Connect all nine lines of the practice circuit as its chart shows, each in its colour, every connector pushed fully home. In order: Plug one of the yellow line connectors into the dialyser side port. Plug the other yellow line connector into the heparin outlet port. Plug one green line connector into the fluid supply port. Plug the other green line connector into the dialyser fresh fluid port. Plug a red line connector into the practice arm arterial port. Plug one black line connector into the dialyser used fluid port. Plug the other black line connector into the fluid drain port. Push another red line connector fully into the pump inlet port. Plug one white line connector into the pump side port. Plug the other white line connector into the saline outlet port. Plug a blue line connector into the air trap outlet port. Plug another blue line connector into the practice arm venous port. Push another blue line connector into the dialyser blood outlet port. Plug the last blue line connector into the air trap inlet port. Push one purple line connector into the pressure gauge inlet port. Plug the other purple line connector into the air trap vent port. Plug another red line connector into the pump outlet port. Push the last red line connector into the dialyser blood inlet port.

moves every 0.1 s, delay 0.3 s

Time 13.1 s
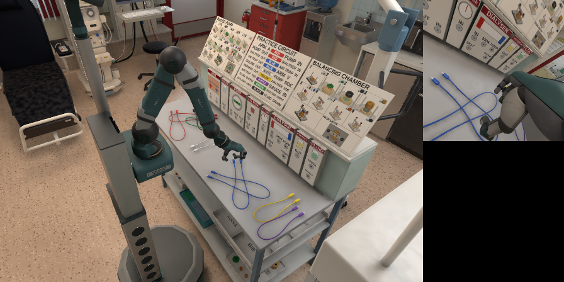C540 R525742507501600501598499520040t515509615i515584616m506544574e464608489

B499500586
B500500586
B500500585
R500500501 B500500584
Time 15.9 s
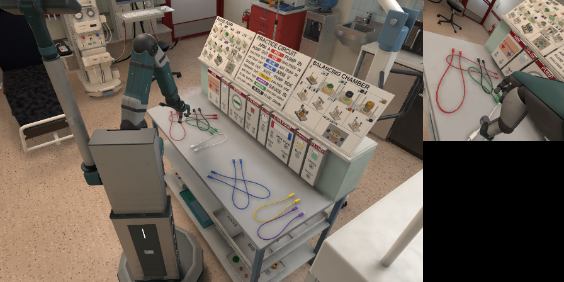C540 R463742583498600503553498585040t515509615i515584616m506544574e436611523

R552505479504518501500
R548505470503518501500
R544504463503518501500
R541505459504518501500
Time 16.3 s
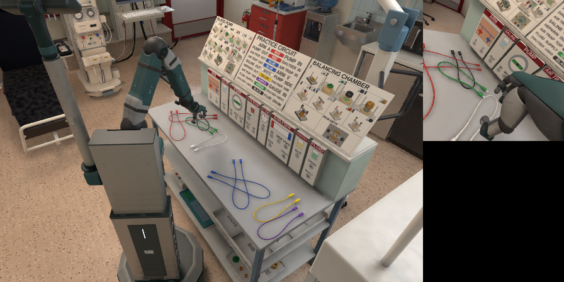C540 R488744580496599509574497567040t515509615i515584616m506544574e446614523

R541506458504518501500
R541507458504518501500
R541506459504518501500
R540506458504518501500
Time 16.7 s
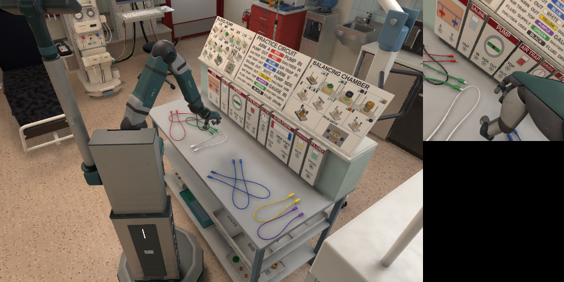C540 R503746567496599515588496548040t515509615i515584616m506544574e455616518

R539505457504517500500
R539504457504517500500
R540502457504517500500
R540502456504517500500
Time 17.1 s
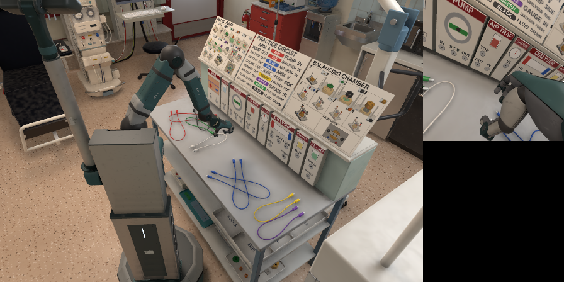C540 R520749551499598521597496523040t515509615i515584616m506544574e463619512

R541503456504516499500
R541505458504515499500
R540505459504515499500
R537505459504514499500
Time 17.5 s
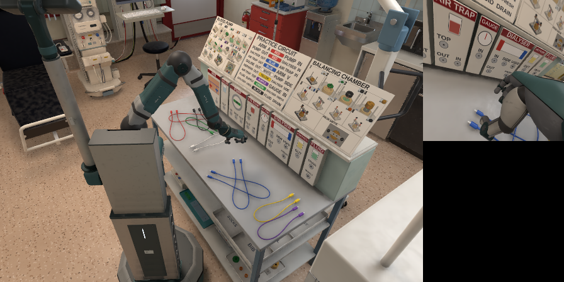C540 R537750534504596527600496498040t515509615i515584616m506544574e471623504

R536504458504514499500
R537504458504514499500
R538504459504513499500
R538504460504513498500
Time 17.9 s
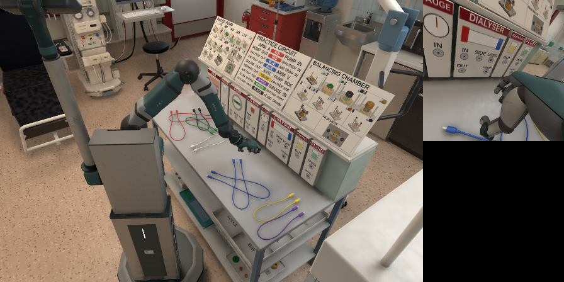C540 R555752516512594532597496474040t515509615i515584616m506544574e478628497

R537505460504512498500
R537505459504512498500
R537504459504512498500
R537507461504511498500
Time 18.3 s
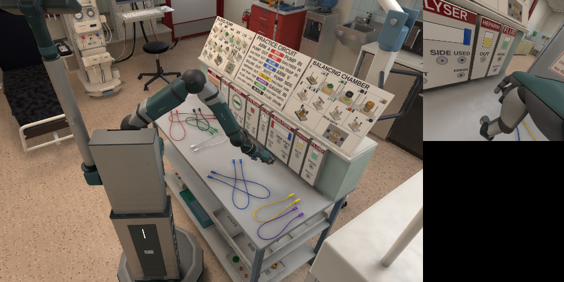C540 R570754502519592535591497459040t515509615i515584616m506544574e485636489

R536513463504510498500
R532525469503508498500
R527535477502506498500
R519540488502503499500
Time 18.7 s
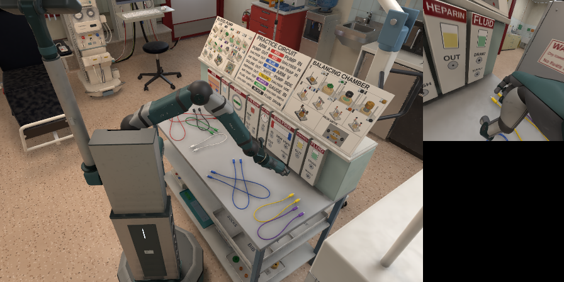C540 R586757487526589537583499444040t515509615i515584616m506544574e491646482

R511539497
R505531501500500499500
R502522502
R501512501
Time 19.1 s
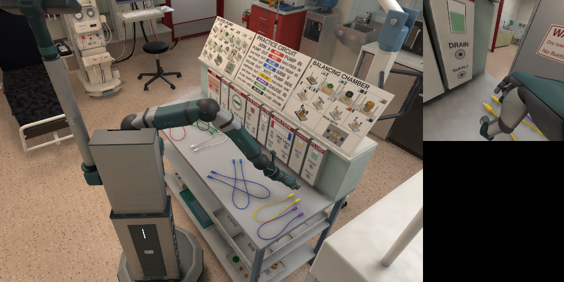C540 R597773479529588538579500438040t515509615i515584616m506544574e498664480

hold
hold
hold
hold
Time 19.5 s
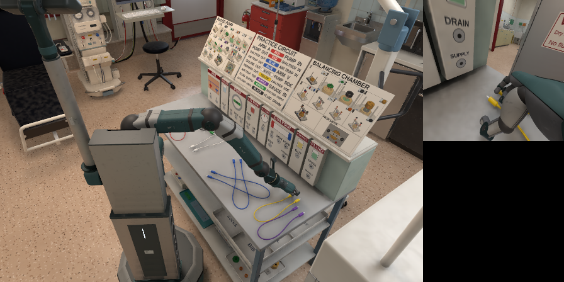C540 R598779480530587538579500438040t515509615i515584616m506544574e499670480

hold
hold
R499500500
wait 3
R502506499
R503511498
R502513498
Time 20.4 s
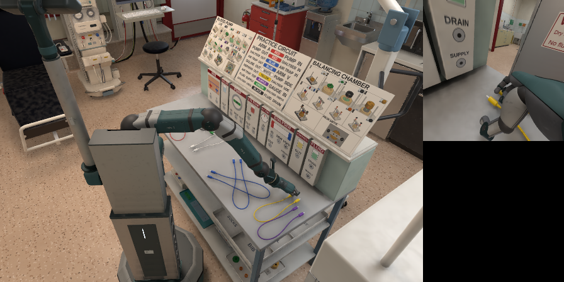C540 R597779480530587538579500438040t515509615i515584616m506544574e499669480

R501512499
R500509500
R500506500
hold
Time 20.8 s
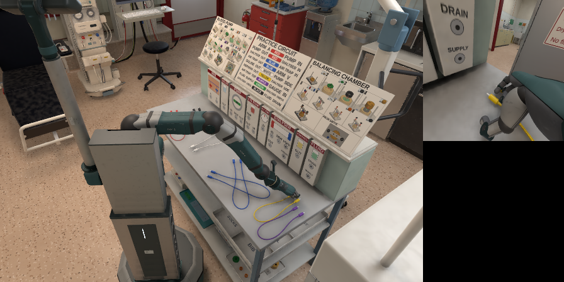C540 R599785479530587538579500438040t516509615i515584616m506544574e500675479

R501505499t499500500
R503504497
R506505495500501500500
R508505493
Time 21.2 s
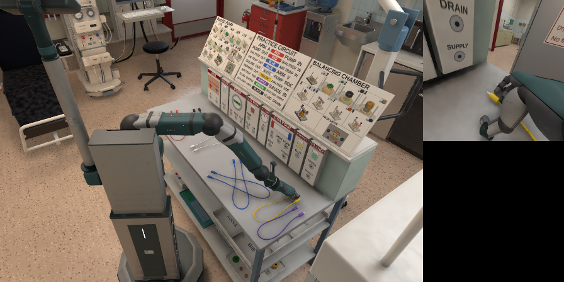C540 R599785479530587538579499438040t516509615i515583616m506544574e500675479

R509505491500501500500t498501500i500502500
R509505491i499503500
R507505493500501500500t497501500
R504504495
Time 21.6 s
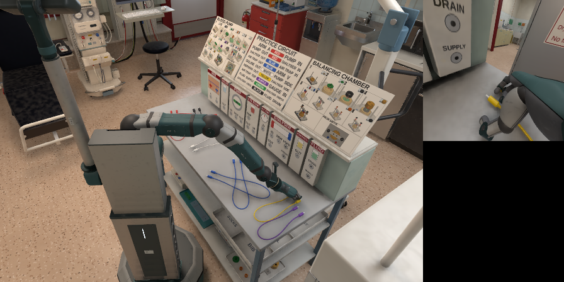C540 R602785477531587538578499437039t517509615i516583616m506544574e500678479

Rt496501501
Ri499502501
hold
Rt498504496i501495493
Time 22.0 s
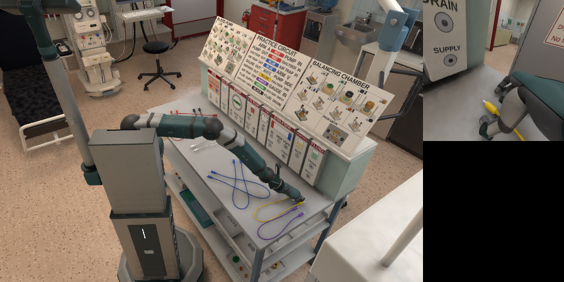C540 R604785475531587538577499437040t516509615i515584616m506544574e500680478

R497501500t500513491i502488492
R496496501i502488493
R496493502t501510494i501490497
R495496503500499500500t501504498i501494499
